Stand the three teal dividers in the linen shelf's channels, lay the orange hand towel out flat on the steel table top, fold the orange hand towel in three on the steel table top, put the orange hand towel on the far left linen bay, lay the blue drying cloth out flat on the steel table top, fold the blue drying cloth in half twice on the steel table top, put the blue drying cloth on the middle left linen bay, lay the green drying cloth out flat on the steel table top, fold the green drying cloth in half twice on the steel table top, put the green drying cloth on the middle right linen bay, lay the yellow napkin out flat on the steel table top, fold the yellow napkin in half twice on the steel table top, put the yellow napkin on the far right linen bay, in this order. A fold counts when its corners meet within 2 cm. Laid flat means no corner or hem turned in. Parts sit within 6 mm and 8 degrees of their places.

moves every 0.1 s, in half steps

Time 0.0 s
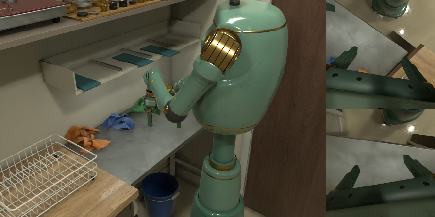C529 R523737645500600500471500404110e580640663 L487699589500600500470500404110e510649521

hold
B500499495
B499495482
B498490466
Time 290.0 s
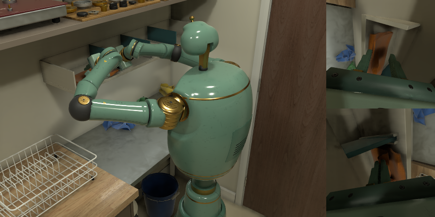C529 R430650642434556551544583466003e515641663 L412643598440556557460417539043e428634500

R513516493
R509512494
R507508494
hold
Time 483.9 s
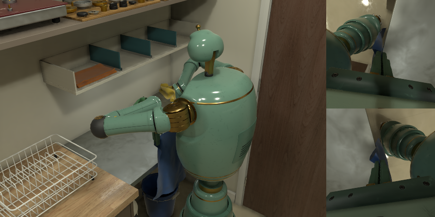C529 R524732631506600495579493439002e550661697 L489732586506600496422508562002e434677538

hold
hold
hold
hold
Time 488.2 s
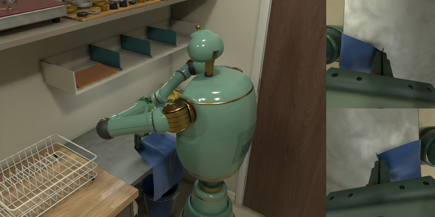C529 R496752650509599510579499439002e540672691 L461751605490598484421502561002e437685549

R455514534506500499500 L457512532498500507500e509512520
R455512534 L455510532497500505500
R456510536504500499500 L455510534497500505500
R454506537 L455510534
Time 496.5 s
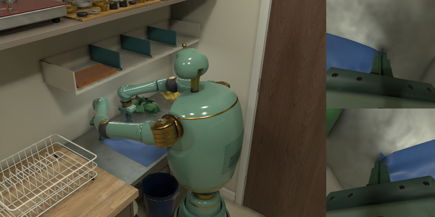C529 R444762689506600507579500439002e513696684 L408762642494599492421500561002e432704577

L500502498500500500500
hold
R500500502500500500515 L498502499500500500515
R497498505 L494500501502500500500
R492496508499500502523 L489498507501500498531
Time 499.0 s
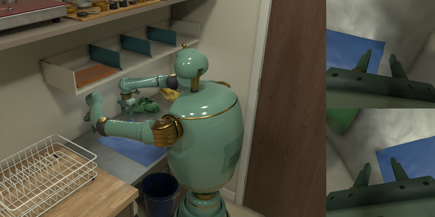C529 R442753692500600500579500439050e514692686 L405753644500600500421500561046e431700576

hold
hold
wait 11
R500502500500500500503 L501502498500500500503
R502508500500500500495 L501508496500500498495
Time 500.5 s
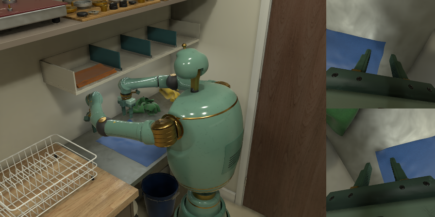C529 R442753692500600500579500439049e514692686 L405753644500600500421500561049e431700576

R502512500500500498500 L501514496
R504516499497500497488 L503516495498500499496
R504520499 L503518495498500499500
R504522501500500498487 L501520496498500499500
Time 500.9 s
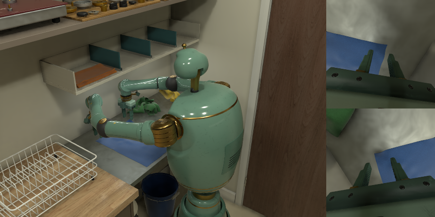C529 R442757692502600498579498439049e513695685 L405757643502600499421502562037e431702576

R502520500500500498500 L501520498500500498500
R500520500498500499500 L501520498500500498500
R500520500 L502520500
R501518498 L502518501500500498503
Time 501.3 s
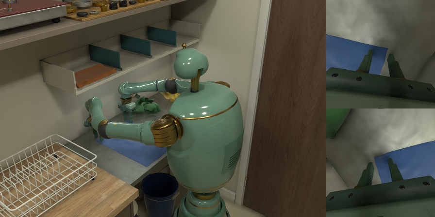C529 R442762692503600497579496439036e512697683 L405762642503600498421504561037e432704577

R501514498 L502514500
R500508500 L500508498500500500496
R500504500 L500504498
hold
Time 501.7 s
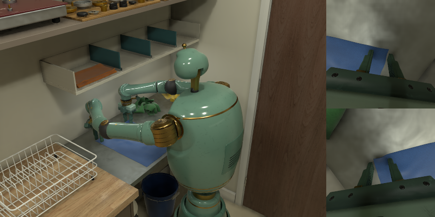C529 R442764692503600497579496439036e512698683 L405764642504600498421504561036e433705578

hold
hold
hold
R501500498500500498495 L501502498498500500496
R503500497500500498491 L503502497498500500491
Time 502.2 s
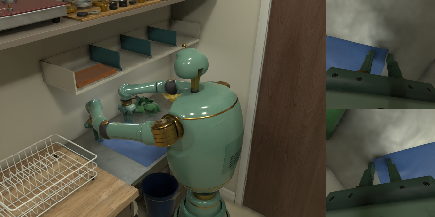C529 R443764692503600497579496439031e511698682 L405764642503600497421504561032e433705578

R505500497 L503502497
R505500497500500500494 L505502497500500500495
R505500497 L505502495
R505502497500500500497 L505502495500500500496
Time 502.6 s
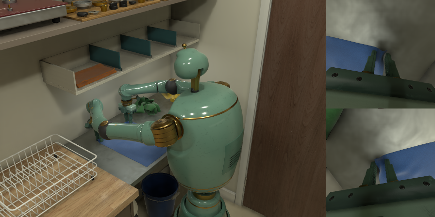C529 R444764691504600497579496439018e512698684 L406764642503600497421504561018e432705577

R505502497
R503500497500500500495 L505504497500500498496
R503500497 L505504495
R503500497500500500496 L505504495500500500496
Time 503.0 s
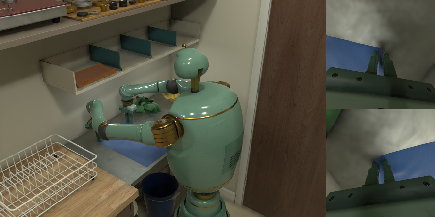C529 R444764691504600497579496439013e514698685 L407764641504600497421505562014e432706576

R505500497 L505504495
R505502497500500500497 L505504497500500500497
R503502497 L505504497
R503502497500500500503 L503504497500500500504
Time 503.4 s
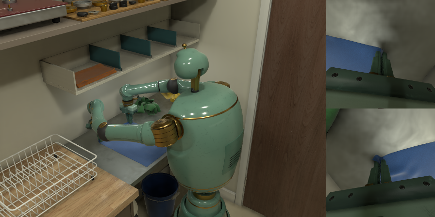C529 R445764690503600498579496439004e515698686 L408764641503600497421504562004e431706574

L503504497
hold
L501504498
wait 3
R500502498500500500497 L501504498500498500497
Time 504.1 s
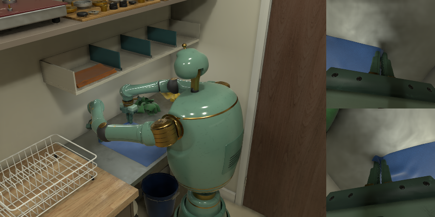C529 R445764690503600498579496439006e515698686 L408764640503600498421504562005e431706574

Re499494502
R501502498
R502502500500500500504 L500504498500500498504
hold
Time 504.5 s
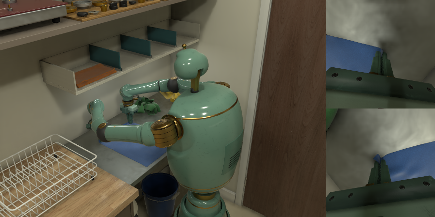C529 R446764690503600498579496439003e515697687 L408764640504600498421505561003e431706573

hold
L501504498500500500497
R500502500500500500495
R501502498
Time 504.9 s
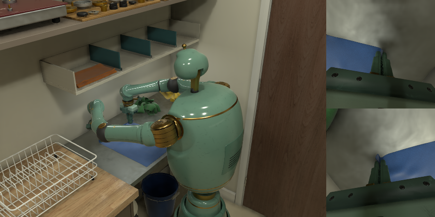C529 R446764690503600498579496439002e515697687 L408764640504600498421504561002e431706573

L501504498
hold
hold
hold
R503494497500500502500 L503496497501500504500
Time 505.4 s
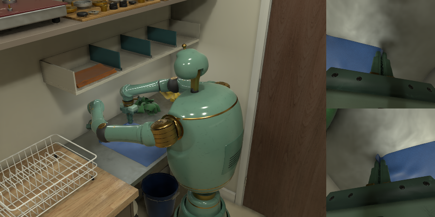C529 R446764690503600498579496439002e515697687 L408764640504600498421504561002e430706573

R505484497503500505500 L505488495504500507500
R509472494509500510500 L509474494509500510500
R512466491512500514500 L512464491511500512500
R515460488512500515500 L514458488512500515500
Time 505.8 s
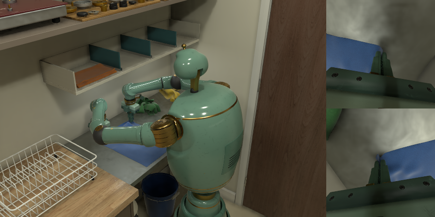C529 R447759688496600504579505439002e521694693 L410759639496600503421495561002e427706566

R517458487512500515500 L515458486512500515500
R521458484512500515500 L517458485512500515500
R522458482510500514500 L518460483512500514500
R522458482510500514500 L522460482512500514500
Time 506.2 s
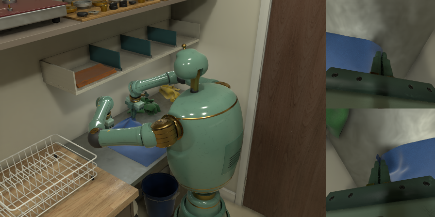C529 R451750685484598512577520440002e529688700 L413750636484598513423480560002e424703557

R520458482512500514500 L522460482510500514500
R522460482512500514500 L520460482510500514500
R525462483509500512500 L522460482510500514500
R526462481509500510500 L524462481509500510500
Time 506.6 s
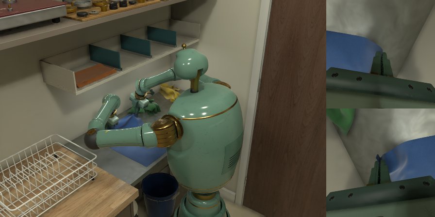C529 R456741681474594520574533442002e535683704 L418742632474594521425466558002e422700550

R525462477508500508500 L526464479506500509500
R525464477508500508500 L528466478506500509500
R526464479506500507500 L529466478506500507500
R526468481505500505500 L526468479503500505500
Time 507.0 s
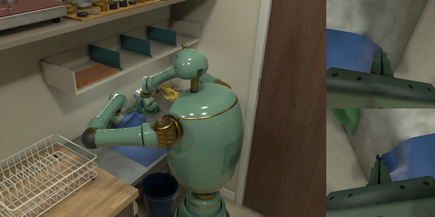C529 R462733677467591525572541444002e538677705 L424734628468591526428459556002e421695545

R525474483503500505500 L522472480503500505500
R519480487503500505500 L516480483503500505500
R514486490 L514486488
R507492496 L509492494500500502500
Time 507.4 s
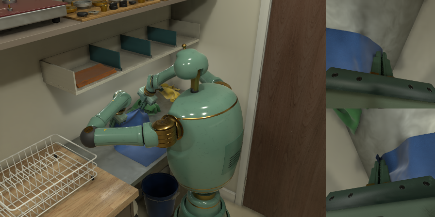C529 R466729674464589528570545445002e541674705 L428729624465589528429455555002e420692543

hold
L500500500
R502500500
hold
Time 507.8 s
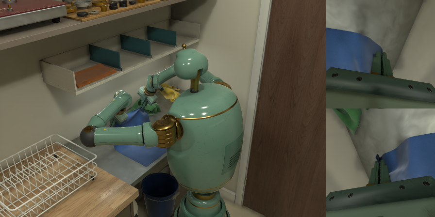C529 R466728674464589527570545445002e541673705 L428729624464589528430455555002e420692543

hold
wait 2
B498500500
B488500500
B473501499
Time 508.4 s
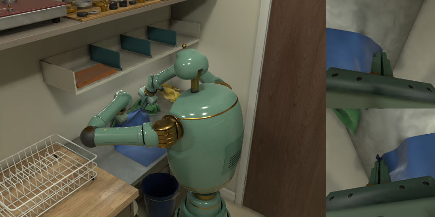C529 R467729673465590527571544445002e542673704 L429730623465589528429455555002e422692542

B460501499
B455501498
B461501499
B473501499
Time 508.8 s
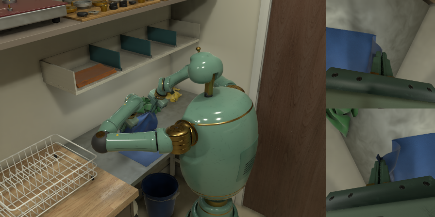C529 R482728661464589528570545445002e556673693 L444729612464589528430454555002e435692531

hold
hold
hold
hold
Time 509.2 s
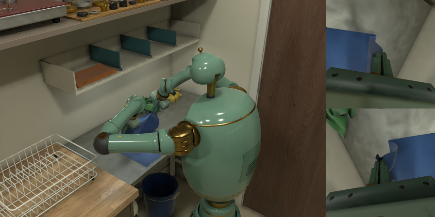C529 R484729660465589528570545445002e559673691 L445729611465589528430455555002e437692530

hold
hold
hold
hold
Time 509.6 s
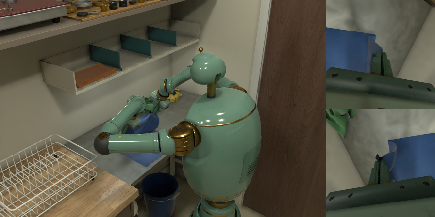C529 R484728660465589528570545445002e559673691 L446729611464589528430455555002e437692529

hold
hold
hold
R500500500 L500500500
Re501498498 Le503498497
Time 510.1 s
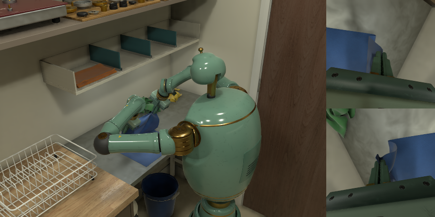C529 R484728660465589528570545445002e558673691 L446729611464589528430455555002e437692530

R502500500e501494498 Le507494496
Re503492495 L502500500e507492494
R502502500e503492495 Le509494494
Re503488495 Le511490493
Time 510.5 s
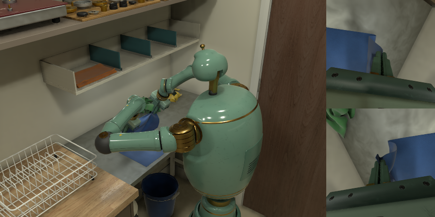C529 R484729660465589528570545445002e559672691 L446729611464589528430455555002e439690529

Re502486493 L501500498e513488493
Re504486493 Le512486491
Re504486493 Le513484493
Re504486493 Le513486493
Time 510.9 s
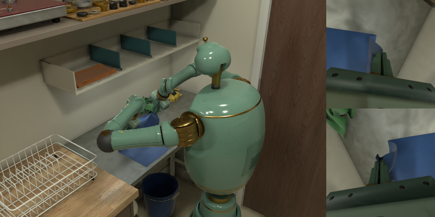C529 R484729660465589528570545445002e560669689 L446729611464589528430455555002e441687527

Re504486493 Le513486493
Re504486493 Le513484493
Re504486493 Le513482495
R502498500e504484491 Le513480495
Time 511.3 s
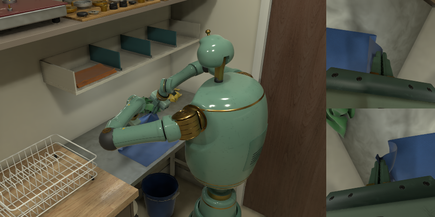C529 R484729660465589528570545445002e560665687 L446729611464589528430455555002e444684526

Re504484491 L500498500e513480495
Re502486493 Le511484495
Re501490496 L501498498e507490496
R500498500e501492498 Le503492497
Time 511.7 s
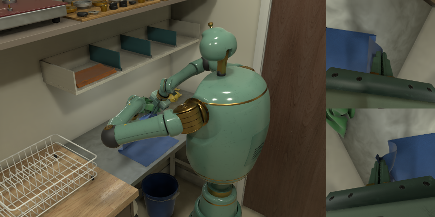C529 R484729660465589528570545445002e561662686 L446729611464589528430455555002e447680525

R500496500 L500496500
hold
hold
hold
hold
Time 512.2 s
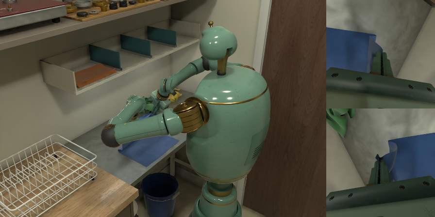C529 R484728660465589528570545445002e561662685 L446729611464589528430455555002e447679525

R507498496 L507498494
R515500492502500501500 L514500488502500501500
R521502486503500503500 L520500482503500503500
R526504481503500503500 L524502479503500503500
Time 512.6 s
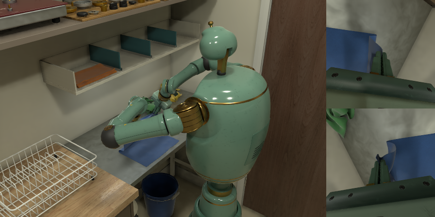C529 R486729658463589529570546445002e562662686 L448729609463588529430453554002e447680523

R531506478505500505500 L527504477503500503500
R533510477505498505500 L529506476503498505500
R531514478503500503500 L529512476
R529516478503500503500 L527516477501500504500
